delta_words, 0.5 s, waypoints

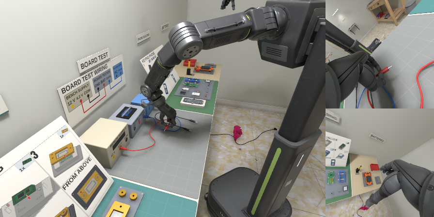R 407 77 1333, 0 100 0, -46 0 89, 81, tips 13 -10 103, 18 89 104, 3 89 105, -11 90 102, -24 88 86. L 22 538 716, -1 100 -2, -90 0 43, 0, tips 14 -29 91, 16 -46 91, 6 -37 54, -8 -36 48, -18 -35 43. Base. Camera 596, 0 52 85, 100 1 0

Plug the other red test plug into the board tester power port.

R right 0 tipaway 0 L left 23 down 7 away 9 cw 24 tipleft 1 close 1t501492496i501507496m500499499r500499499l500500500 B500500500
